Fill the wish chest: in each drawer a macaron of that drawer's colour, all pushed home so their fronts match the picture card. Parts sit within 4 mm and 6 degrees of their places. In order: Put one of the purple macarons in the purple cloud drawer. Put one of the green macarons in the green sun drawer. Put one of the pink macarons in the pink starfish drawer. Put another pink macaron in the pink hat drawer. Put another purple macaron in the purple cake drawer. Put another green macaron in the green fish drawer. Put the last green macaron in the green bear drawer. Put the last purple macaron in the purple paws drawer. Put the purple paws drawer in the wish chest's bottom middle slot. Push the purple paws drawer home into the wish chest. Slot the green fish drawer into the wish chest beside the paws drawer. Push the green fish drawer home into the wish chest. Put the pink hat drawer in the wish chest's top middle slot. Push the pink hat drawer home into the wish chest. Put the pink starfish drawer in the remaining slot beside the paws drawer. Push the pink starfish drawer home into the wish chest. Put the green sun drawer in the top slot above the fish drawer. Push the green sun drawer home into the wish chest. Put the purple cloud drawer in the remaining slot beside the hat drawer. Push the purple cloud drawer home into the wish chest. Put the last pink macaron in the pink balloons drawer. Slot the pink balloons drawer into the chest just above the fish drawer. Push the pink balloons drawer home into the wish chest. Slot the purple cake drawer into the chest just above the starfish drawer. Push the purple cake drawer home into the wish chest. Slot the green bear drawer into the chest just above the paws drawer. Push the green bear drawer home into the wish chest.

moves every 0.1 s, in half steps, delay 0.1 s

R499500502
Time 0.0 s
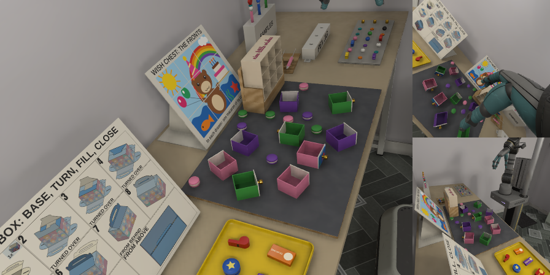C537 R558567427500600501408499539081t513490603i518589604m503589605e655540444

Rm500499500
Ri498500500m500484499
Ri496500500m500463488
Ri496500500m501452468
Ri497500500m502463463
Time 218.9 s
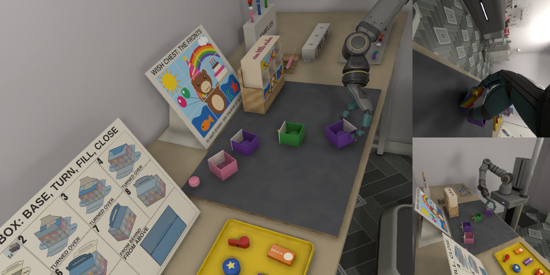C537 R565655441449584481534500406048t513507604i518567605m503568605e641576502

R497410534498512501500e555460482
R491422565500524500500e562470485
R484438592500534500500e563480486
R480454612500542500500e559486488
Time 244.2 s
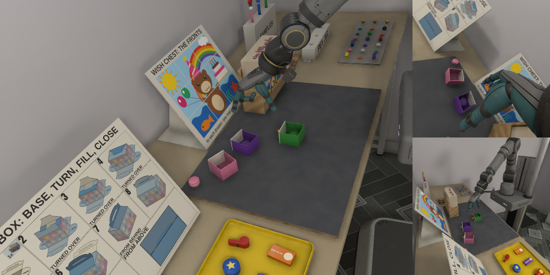C537 R502628439499600500403499522061t512489603i513589604m505536562e594536427

B546552501
B544549500
B539545500
B533538500
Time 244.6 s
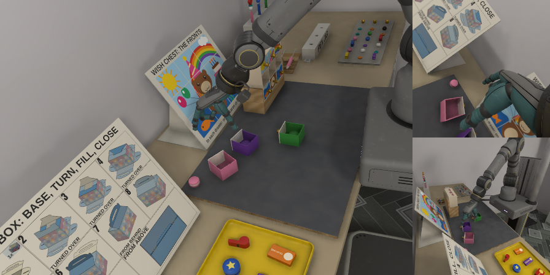C537 R474629425499600500402499522061t512489603i513589604m505536562e564536413

B526530501
B519521501
B510512500
hold
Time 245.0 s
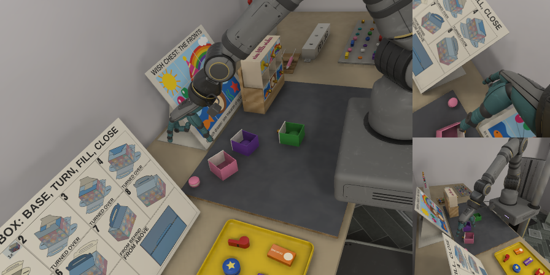C537 R464629420499600500402499522061t512489603i513589604m505536562e554536408

hold
hold
hold
hold
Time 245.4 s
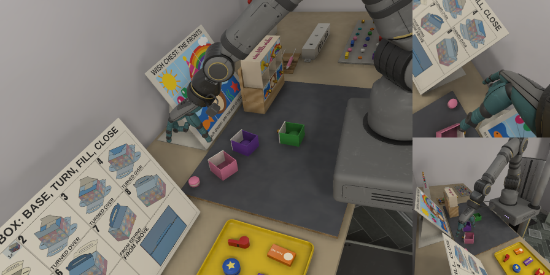C537 R464628420499600500402499522061t512489603i513589604m505536562e553536407

hold
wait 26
R496510501t500503501i500497501
R494524502t500504501i500491502
R487544499t500508502i500487503m500500498
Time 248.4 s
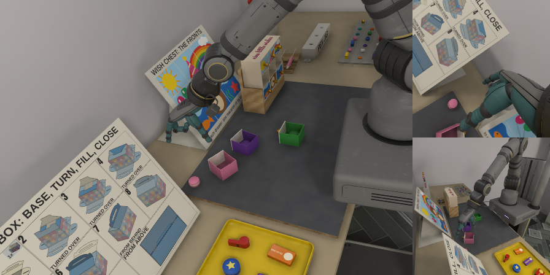C537 R464629420499600500402499522060t512489603i513589604m505536562e553536407

R485560500t500503501i500492501m500501500
R483576499499500498500t500506500i500491500
R481584499t500510500i500492499m500500501
R485586500t500511500i500491500
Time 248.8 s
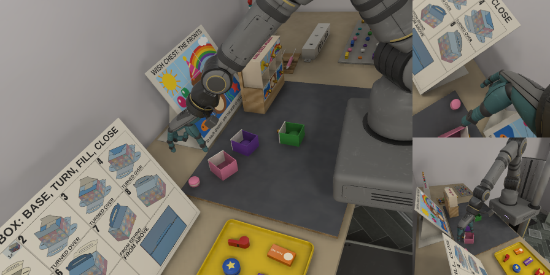C537 R462636419499600500402499522049t513495605i513576606m505537562e547539407

R492580500t500510500i500496500
R498564501i500499500
R501546502t500502500i500495500m500500499
R502528501t500498500i500498500m501500500
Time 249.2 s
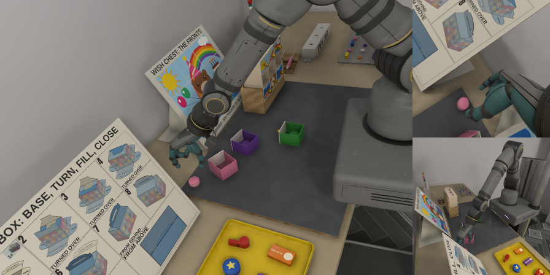C537 R460649419500600500402500522033t513507605i513569606m505537562e539545407

Rt500502500m501500500
Rm500500501
Rt500502500
Rt500503500
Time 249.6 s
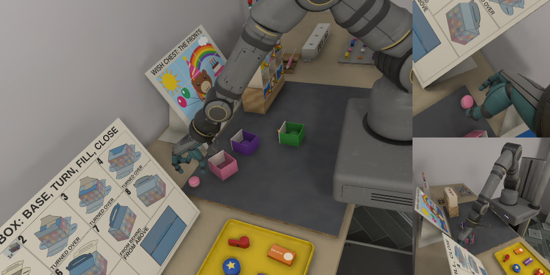C537 R460653419500600500402500522030t513509605i513567606m506537562e537547407

Rt500501500i500497500m500500499
R501500502i500500499m500500499
R501510502t500502499i500498499
R499522502i500501500
R499536502
R497546505m500500501
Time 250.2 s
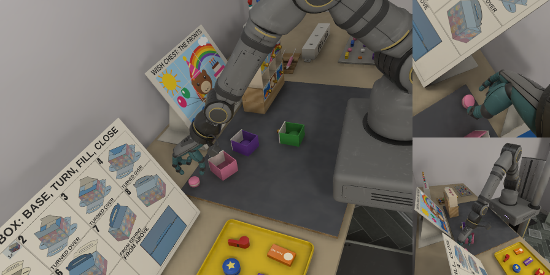C537 R460654419500600500402500522026t513512604i513566605m505537562e536547408

R499544504
R499538502
R500524500
hold
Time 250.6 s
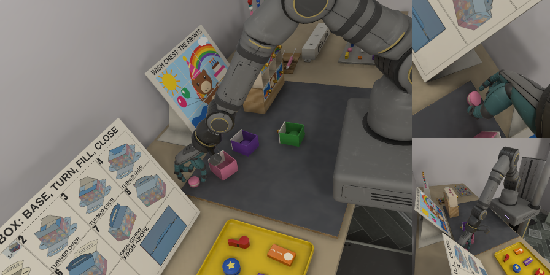C537 R459661420500600500402500522026t513512604i513566605m505537563e532551408

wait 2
R501500502
Rt500505501i500495500
hold
Rt500505500i500495500
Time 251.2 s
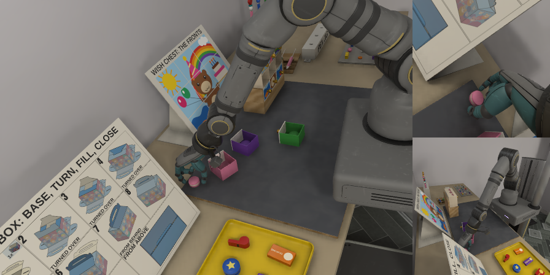C537 R460662419500600500402500522025t513513604i513565605m505537563e531552408

Rt500505500i500495500
Rt500505500i500495500
Ri500495500
Rt500501500i500498500
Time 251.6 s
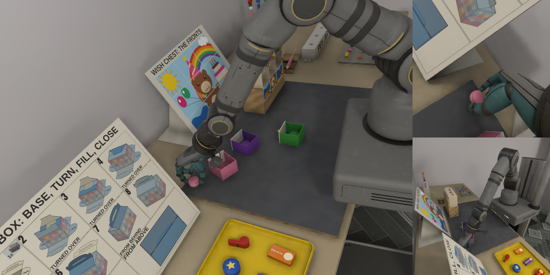C537 R460662419500600500402500522017t513519605i513559606m505537563e531552408

Rt500504499i500495499m500500499
Rt500507498i501493498m500500497
hold
Rt500508498i501492498m500500497
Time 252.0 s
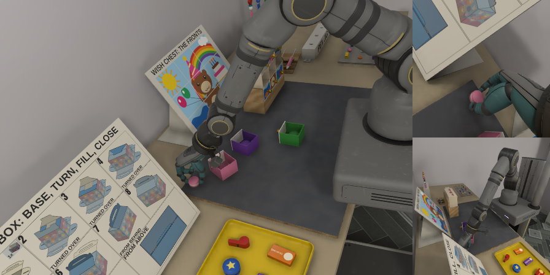C537 R460662419500600500402500522015t513520605i513558605m505537561e531552408

Rm500500497
hold
Rm500500497
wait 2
Rt501508499m500500498
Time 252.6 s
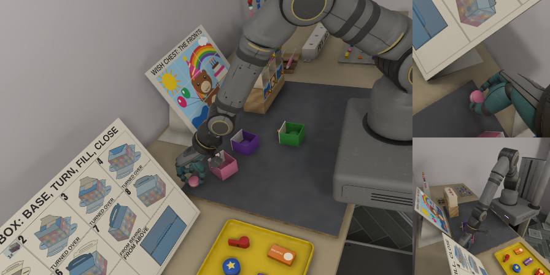C537 R460662419500600500402500522015t513520604i513558605m505537556e531552408

R501498502
R501488502
R501472502
R500448500
R500430500
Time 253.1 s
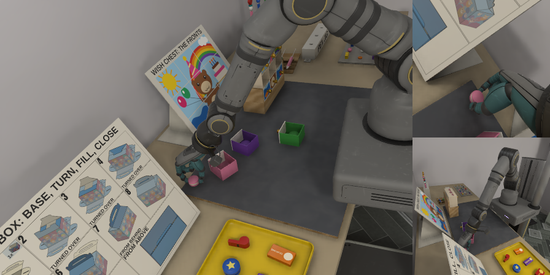C537 R459661420500600500402500522015t513520605i513558605m505537555e532552408

R502418501500506500500
R505420503500512500500
R512440505500524500500
R517464508500532500500
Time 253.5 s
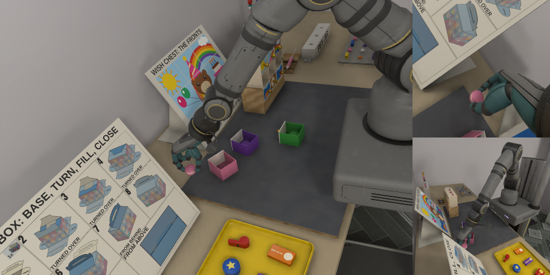C537 R460650420499600500403499524015t513520605i513558605m505537555e538546406

R519482509500542500500
R522492511500546500500
R522494511500548500500
R522494512502548499500
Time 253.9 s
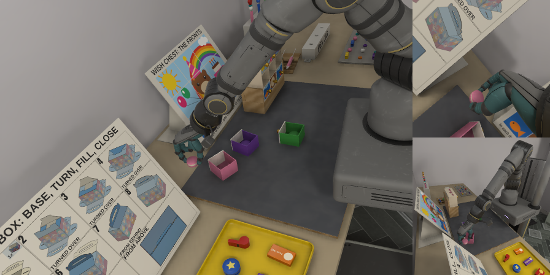C537 R463646421500600500409500542015t513520605i513558605m505537555e542545395

R522496512502548499500
R524498512502548499500
R522498511501548502500
R522498511501548502500
